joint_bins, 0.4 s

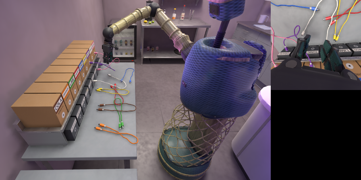R joints 144 51 33 105 -69 -70 66, 732 -393 1076, 12 -6 -99, 50 87 1, 44. Torso joints 615. Base. Camera 675 780 1637, -12 -78 -61, -99 15 1

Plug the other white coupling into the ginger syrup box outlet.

131 144 104 153 102 142 188 101 128 128 128 128
